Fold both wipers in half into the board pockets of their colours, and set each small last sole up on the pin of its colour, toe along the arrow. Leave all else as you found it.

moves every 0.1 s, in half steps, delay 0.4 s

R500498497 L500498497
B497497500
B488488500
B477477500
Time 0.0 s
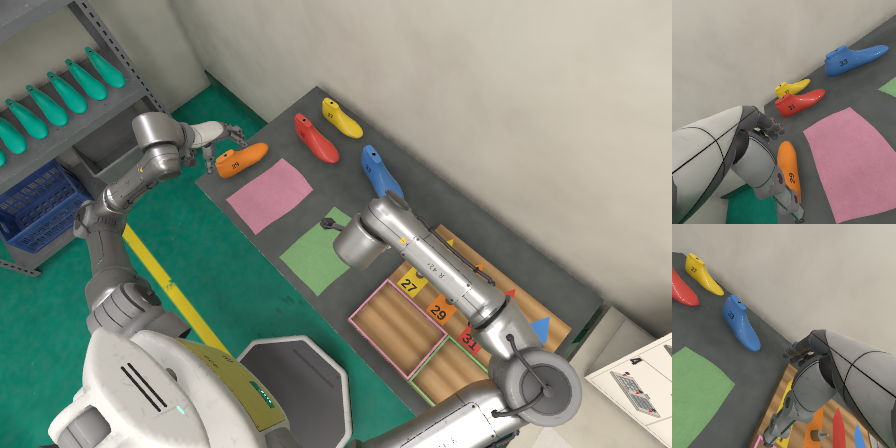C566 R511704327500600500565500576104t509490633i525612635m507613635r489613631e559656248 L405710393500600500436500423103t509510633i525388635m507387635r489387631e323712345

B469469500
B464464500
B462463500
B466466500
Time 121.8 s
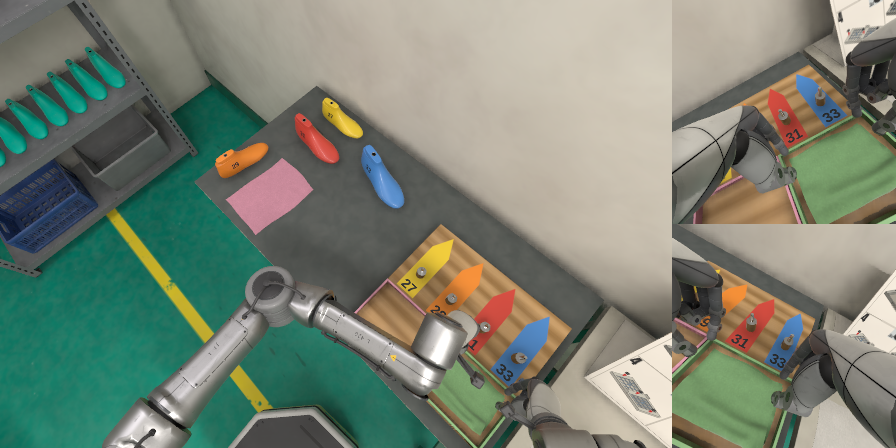C566 R573725241471596496570524568012t515531634i516570635m507548581r489543571e578651140 L548724266495596471431476432010t515469634i517431635m507453580r489457571e449691290

hold
hold
B500503500
B499510500
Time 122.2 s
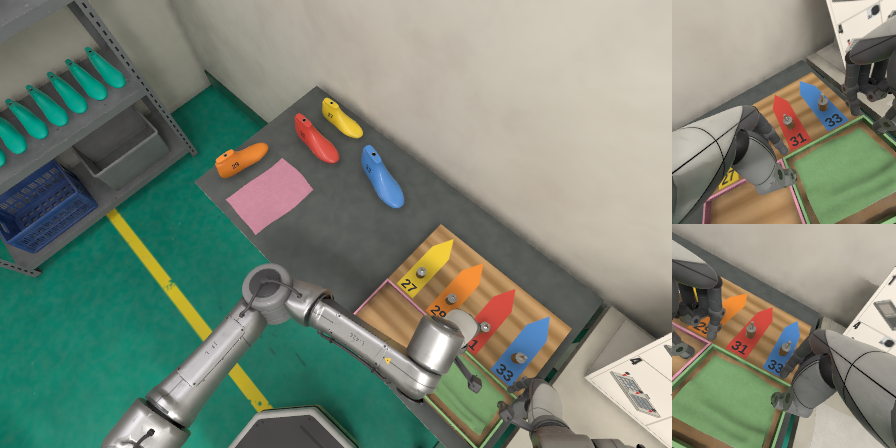C566 R573722241473596498570521569013t515530634i517571635m507548581r489543571e578651139 L548722267497596474430479431013t515470634i516429635m507453580r489457571e448690290

B498519500
B496529500
B495538500
R494496499 B494546500
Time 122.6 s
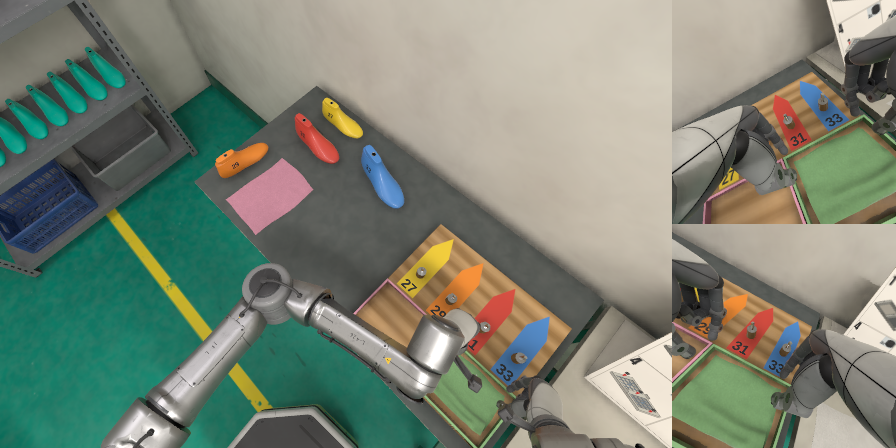C566 R572723242472596498569521569013t515530634i517571635m507548581r489543571e577651141 L547722267497596474431479431013t515470634i516429635m507453580r489457571e447690291

B494552500
B493558500
B492562500
B492565500
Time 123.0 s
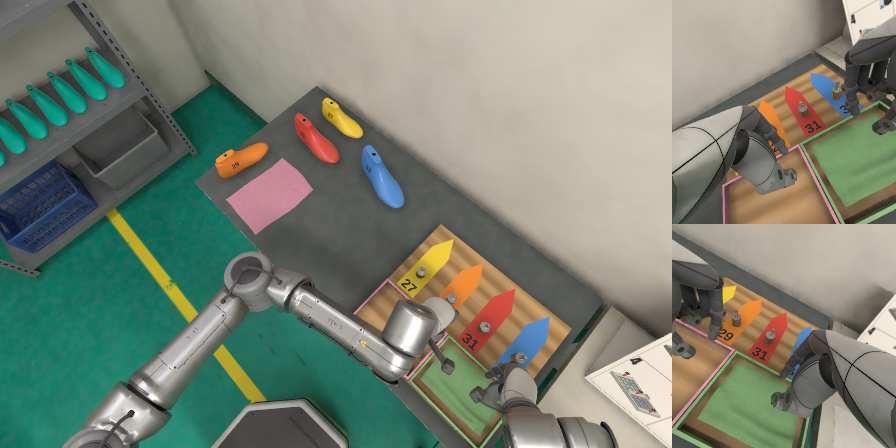C566 R558722251473596498569521569013t515530634i517571635m507548581r489543571e563651149 L533722277497596473431479431013t515470634i516429635m507453580r489457571e433690300

B492567501
B492567501
B492566500
B492563500
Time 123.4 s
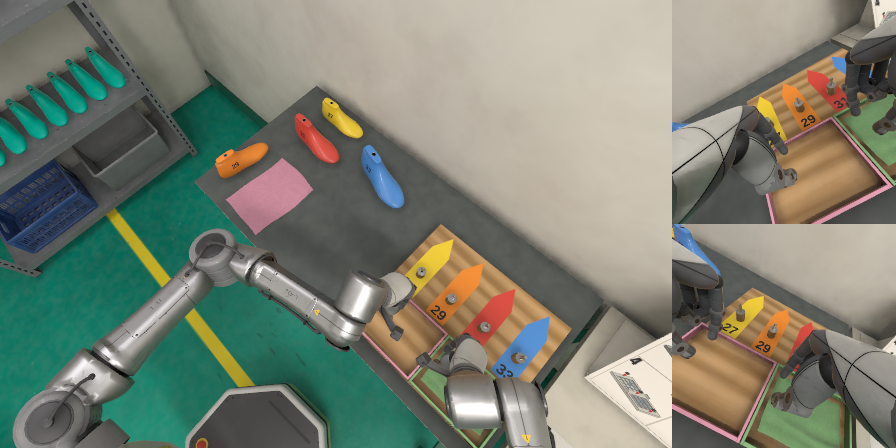C566 R535722266473596498570521569013t515530634i517571635m507548581r489543571e540651164 L510722291497596473430479431013t515470634i516429635m507453580r489457571e411690315

B493558500
B494552500
B494545500
B495538501
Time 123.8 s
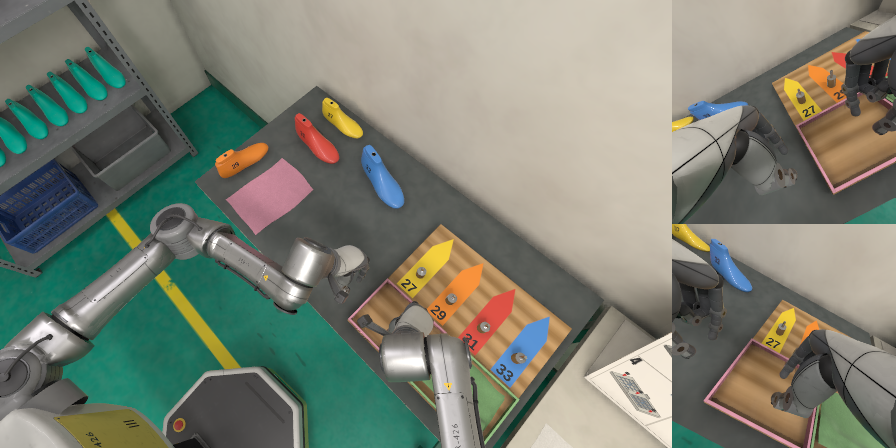C566 R513722280473596498569521569013t515530634i517571635m507548581r489543571e522651176 L488722306497596473431479431013t515470634i516429635m507453580r489457571e392690327

B497529501
B498520500
B499510500
hold
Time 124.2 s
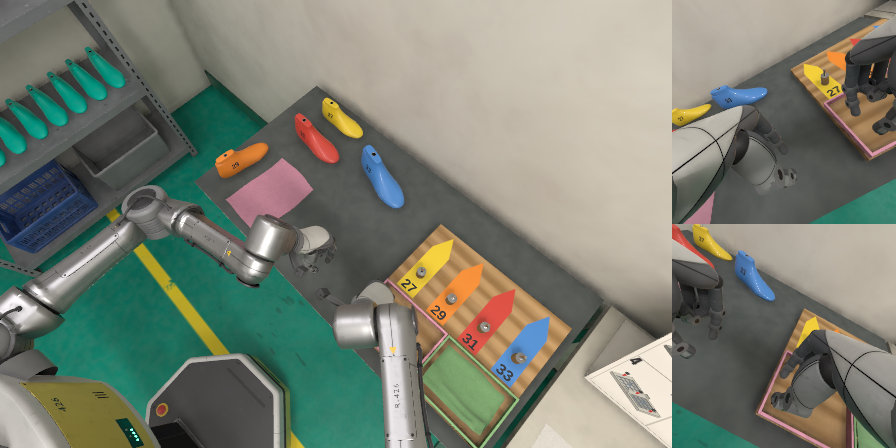C566 R495722293473596497569521569013t515530634i517571635m507548581r489543571e502651189 L470722318497596473431479431013t515470634i516429635m507453580r489457571e372690340

hold
hold
hold
hold
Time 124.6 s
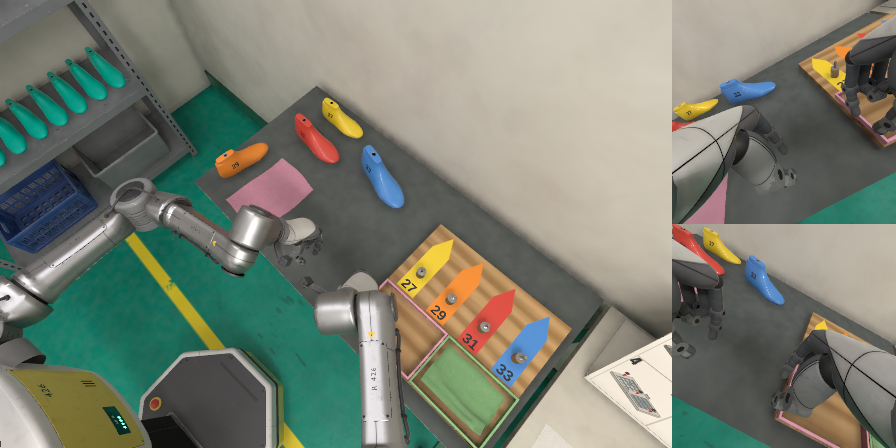C566 R488722297473596497569521569013t515530634i517571635m507548581r489543571e494651195 L464722322497596473431479431013t515470634i516429635m507453580r489457571e364690345

hold
hold
R497498500 L497498500
R489500506 L489498506
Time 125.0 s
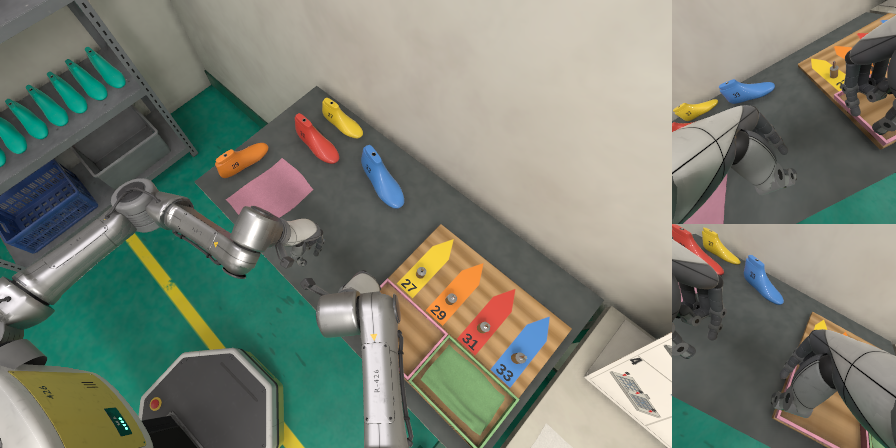C566 R489722297473596498569521569013t515530634i517571635m507548581r489543571e494651195 L464722322497596473431479431013t515470634i516429635m507453580r489457571e364690345

R479502512 L480500514
R463504525 L465504526
R448506537502502499500 L451506538502502499500
R437508546502502496500 L440508547
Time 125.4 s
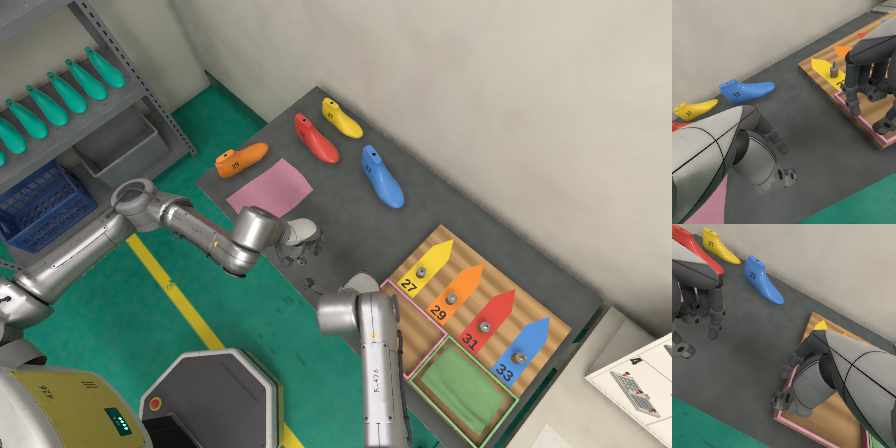C566 R489723297473596498569521569013t515530634i517571635m507548581r489543571e494651195 L464722322497596473431479431013t515470634i516429635m507453580r489457571e364690345

R431510551 L434510552500502497500
R426510555502502499500 L431512554500502497500
R426510555503502497500 L431512554502502499500
R427510552e476500581 L431510554e424502524
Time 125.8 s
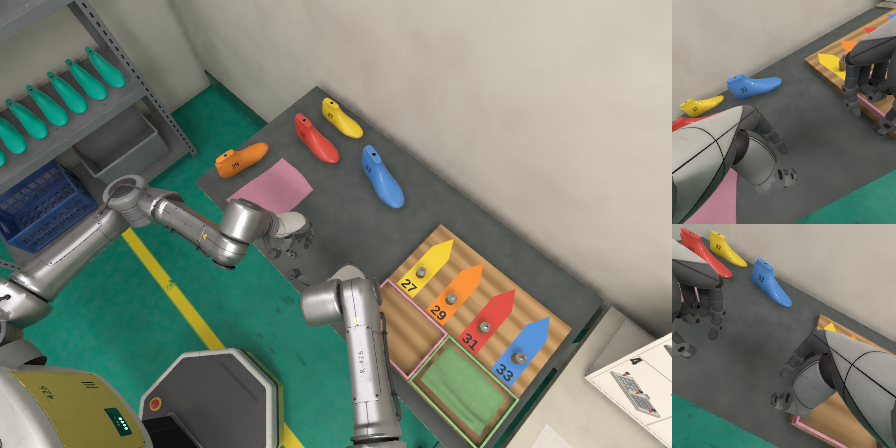C566 R478725305474596499570520568013t515530634i517571635m507548581r489543571e494651205 L454723330498597474430480431013t515470634i516429635m507453580r489457571e353693351

R427510552502502499500 L429512555502502499500
R428510554 L429512555
R427510552502502496500 L431510554502502499500
R428510554 L431510554
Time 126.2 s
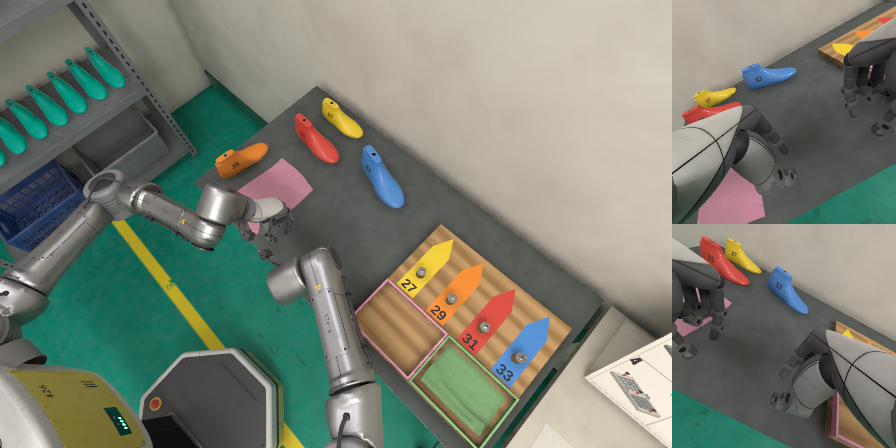C566 R465727315475597500571519568013t515530634i517571635m507548581r489543571e491652217 L441726341499597475429482432013t515470634i516429635m507453580r489457571e340695356

R429510553503502497500 L429510553502502499500
R428510551 L431510551
R428510551503502497500 L432510550502500499500
R433512547 L437510549502500499500e432490499
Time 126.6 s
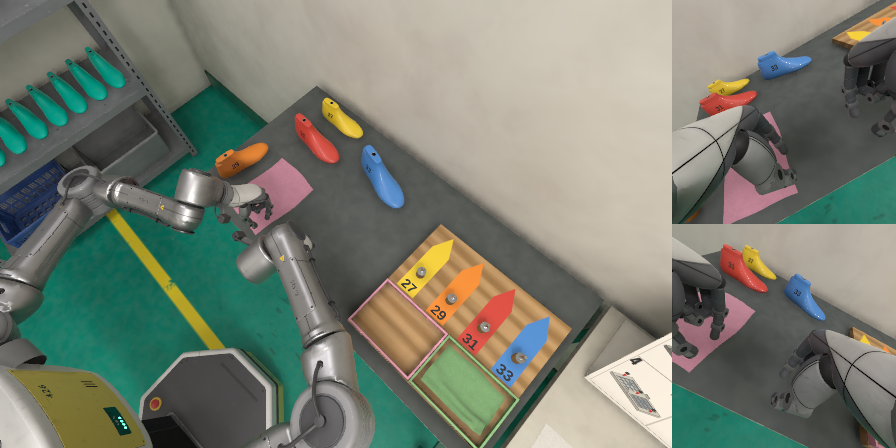C566 R447730329477597501572517567013t515530634i517571635m507548581r489543571e482652238 L424729355500597477428484433013t515470634i516429635m507453580r489457571e318696360

R439514542 L440512544502502499500
R451516535502502499500 L451514538
R462516529 L460518530
R469520523 L468522524
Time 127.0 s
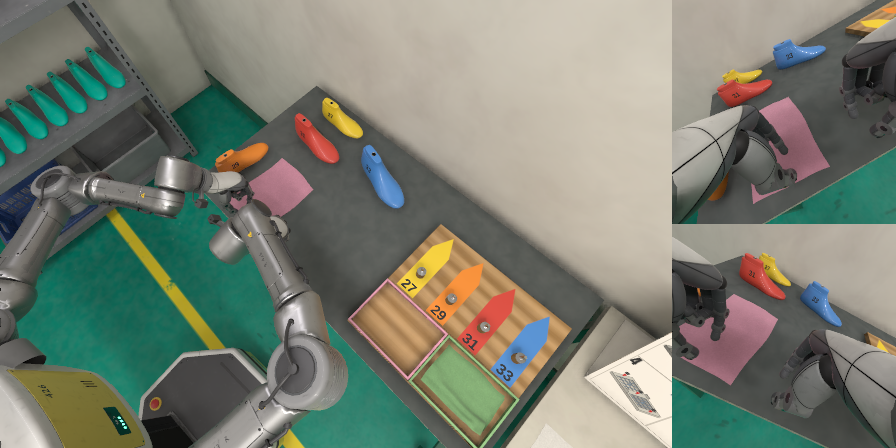C566 R431733341478598502573515566013t515530634i517571635m507548581r489543571e472655254 L409732366501597478427486433013t515470634i516429635m507453580r489457571e301695360

R474522519 L472522520
R477522516 L477522516
R480522514 L481522515
R488520510 L486520511
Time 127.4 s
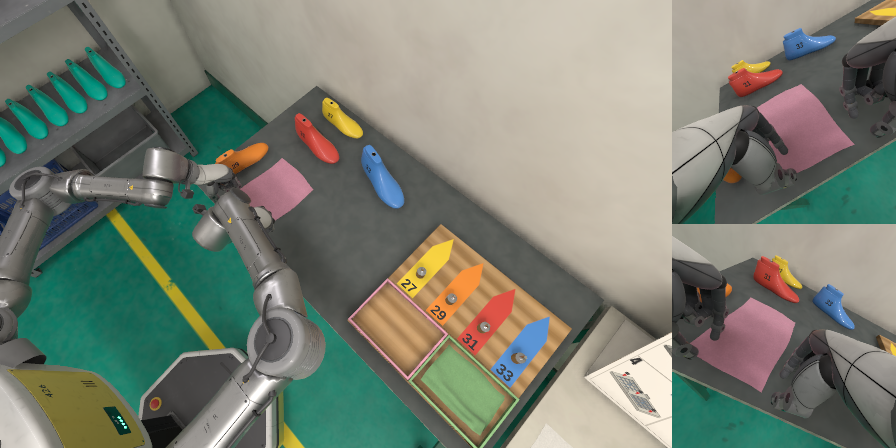C566 R422737348478598503574515566013t515530634i517571635m507548581r489543571e464658263 L399736374501598478426486434013t515470634i516429635m507453580r489457571e291695359

R494518505 L491518505
R497514500 L497514500
R500512497 L500512497
R500510497 L500510497
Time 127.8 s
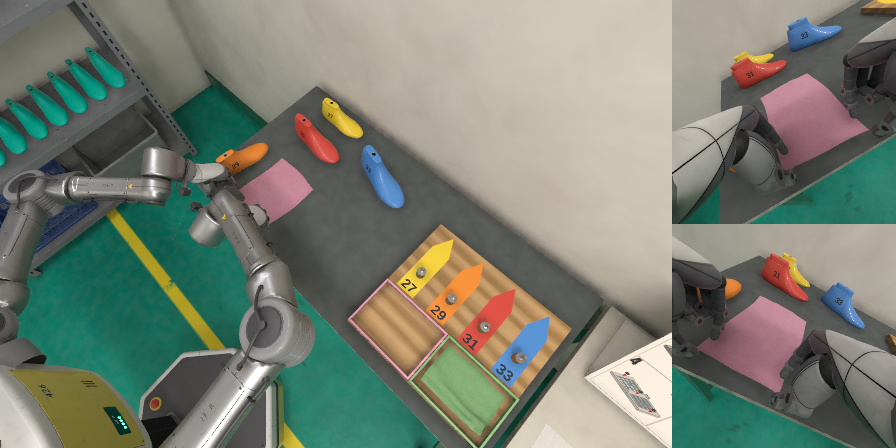C566 R418742352478598503574515566013t515530634i517571635m507548581r489543571e460661266 L395741378501598478426486434013t515470634i516429635m507453580r489457571e288696357

R500506497 L500506497
R497504497 L500504497
Ri499501501
hold
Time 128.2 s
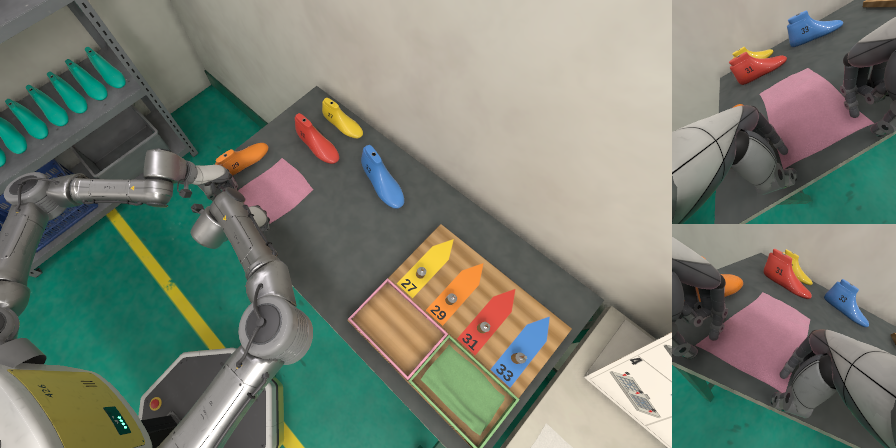C566 R417746352479598503574514566013t515530634i517571635m507548581r489543571e459664268 L394745378501598478426486434013t515470634i516429635m507453580r489457571e287698357

Ri499501501 Li500498500
hold
Ri500502500 Li499497501
hold
R500506497
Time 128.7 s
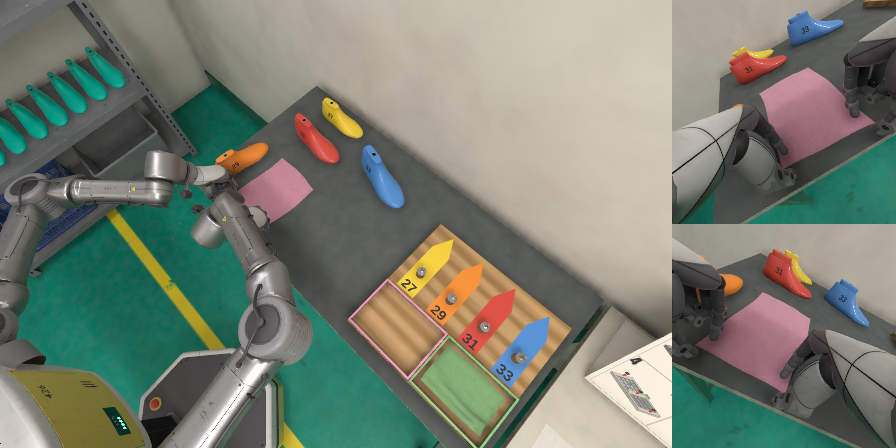C566 R417746352479598504574514566013t515530634i516571635m507547580r489543571e459664268 L394745378502598478426487434013t515470634i517430635m507453580r489457571e287698357

Ri500502501
R496506493i499503501 L498506494
R494506489 L494506489i499496501
R491506486498498501500 L487506485498498501500
R488508482498496501500 L484506480
R485510479 L482508478498498501500i500502500
R485510479i500495499 L484508477i501506499
R484512477497498503500i500491499 L482510478498498504500i502510498
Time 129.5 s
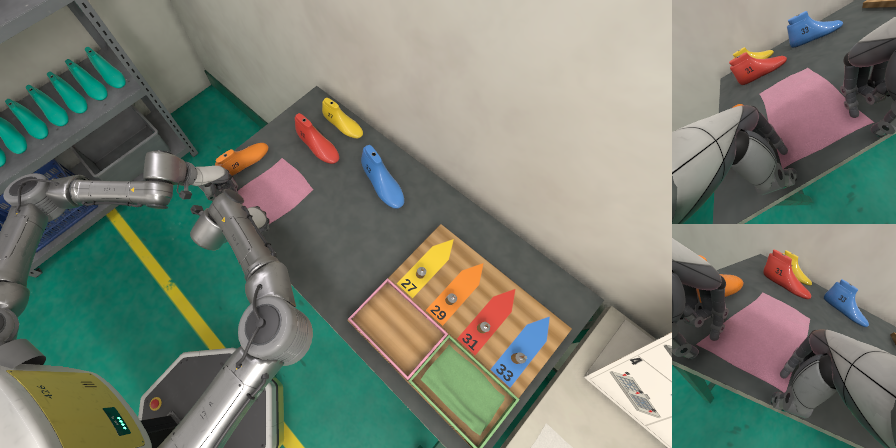C566 R417745352479598504574513566014t515530634i516573636m507548580r489543571e459664268 L394745378502598479426487434014t515470634i516427636m507453580r489457571e286698357

R483512476i500487498 L482510478i502513498
R483512476494498502500i500483498 L483508476495498504500i501513498
R483512476494498502500i501481497 L483506476i501513498
R483512476495498504500i502480497 L482506478497498503500i501512498
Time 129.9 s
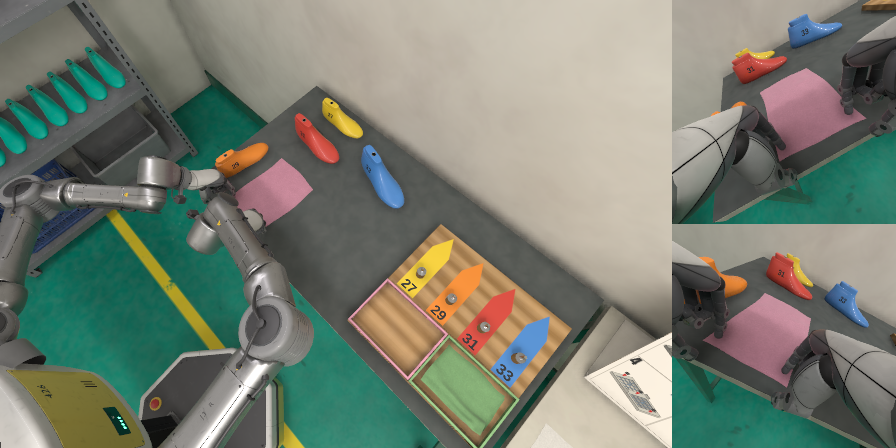C566 R415745349480598505573512567019t515530634i516583637m507548580r489543571e460662267 L391744374504598480427489432018t515471634i515419637m507453580r489457571e282698355

R484510477495498504500i502481496 L484506480i501509498
R485508481i502485497 L488504482500498503500
R490504488497498503500 L490502488i500503499
Ri499504501 L492502491i500502500
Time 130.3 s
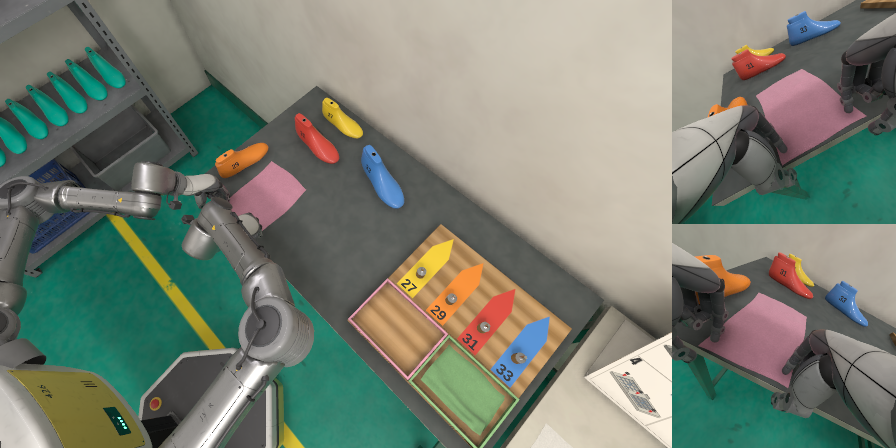C566 R412745346480598504572512569017t515530634i515578636m507547580r489543571e460661267 L388745370503598479429487431013t515471634i516429635m507453580r489457571e278698354

Ri499510502 L498500494498500501500i500498501
R502498496i499510502 Li499495501
Li499495501
Ri499505501 Li499495501
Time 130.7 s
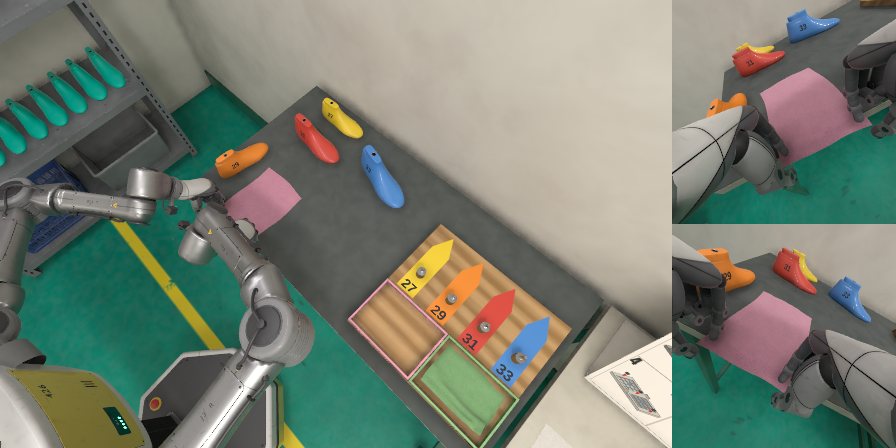C566 R409747343478598502571514569008t515530634i518560633m507547580r489543571e460662267 L385745368503598479430487430011t515471634i517434634m507453580r489457571e277698353

Ri499506501 Li499495501
Ri499506501 L503500497i499495501
Ri499507502 L505500496i499494501
Ri498508502 Li499493501
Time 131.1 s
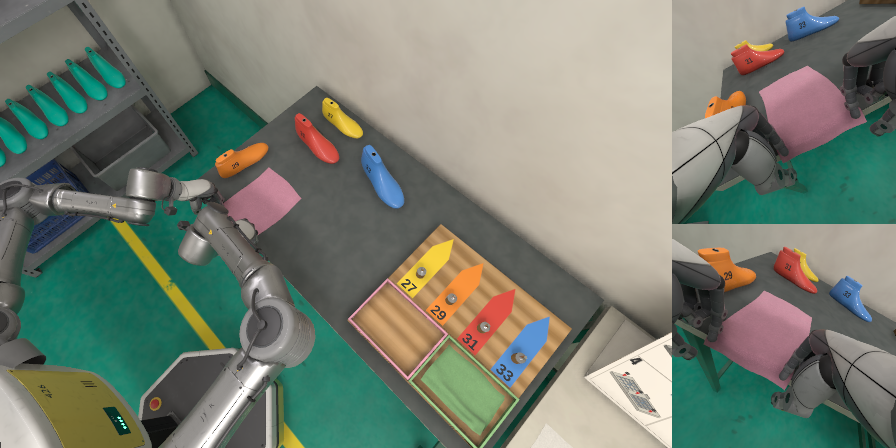C566 R409746343478598502571515569011t515530634i517568634m507548581r489543571e460662266 L385746367502598478430486430012t515470634i517432635m507453580r489457571e276698353

R502500499
Ri498509501 Li499492501
Li499491501
Ri498510501 L504498499i499491502
R503496497 L504496499i499490502
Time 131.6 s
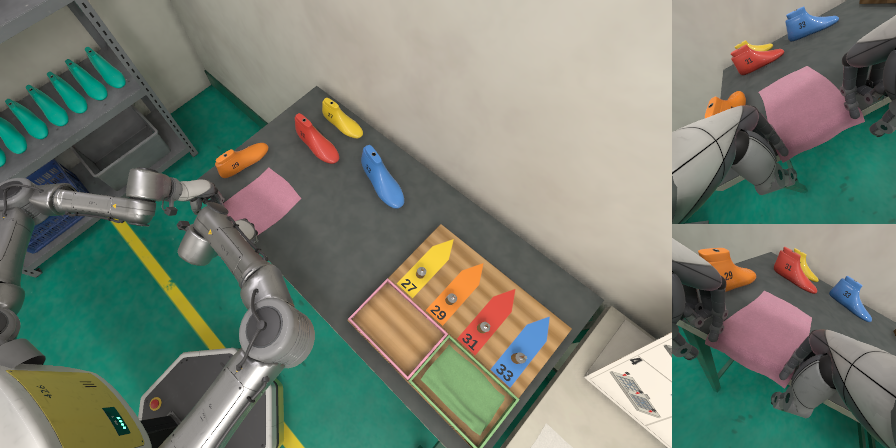C566 R409746343478598502571515569012t515530634i516569635m507548580r489543571e460662266 L385746367502598478430486430012t515470634i516432635m507453580r489457571e277698354

R504492499i498511502 L503492497i499490502
R504488499 L503486497i499489502
R502486499503500497500 L502484499503500497500
R497486497508500494500 L500488497505500493500i500499500
R496490495511500488500t500498500i501497499 L497492497510500490500t500501500i500504499
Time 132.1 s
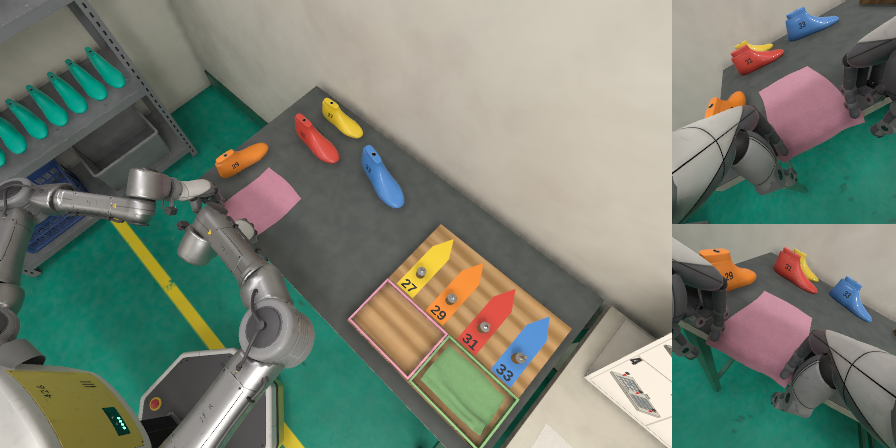C566 R409746343478598502571515569013t515530634i516571635m507548581r489543571e460662266 L385745367502598478430486430012t515470634i517431635m507453580r489457571e277698354

R496496495514500483500i501495499 L496496495516500485500i500505499
R498502494516500482500t500497500 L498500494519500482500t499504500i500501499
R496504495519500482500t499497500i500500499 L498504494518500480500
R496506495519500482500t499497500 L501508494518500480500t499504500i500498500e474532477
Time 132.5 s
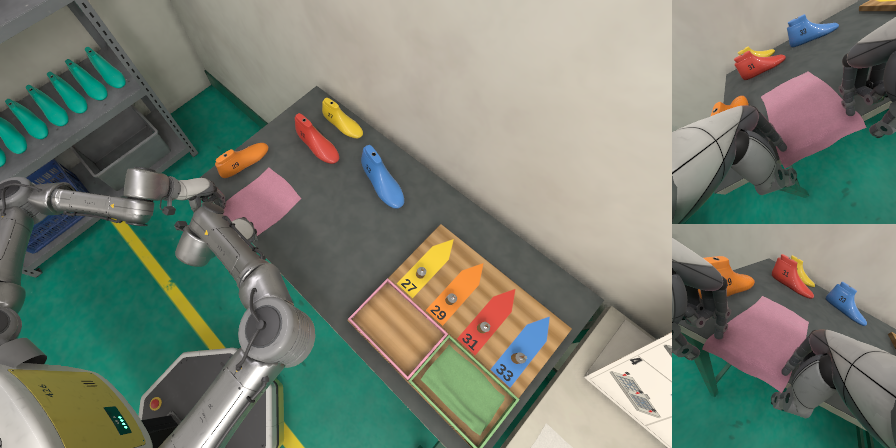C566 R410744343481598506571510570017t515530634i515579637m507548581r489543571e460660266 L386743367506598481429490430017t515471634i516422636m507453580r489457571e276697354

R497506497518500480500t499496500i500503500 L501508494519500482500t500503500i500497500
R499506496518500480500t499498500 L499508493520500481500t500503500i500497500
R499506496519502482500t499496500i500505500 L498508494519500479500t500504500i500496500
R497506497519502482500t500498500i500502500 L499508496518500480500t500502500i500498500
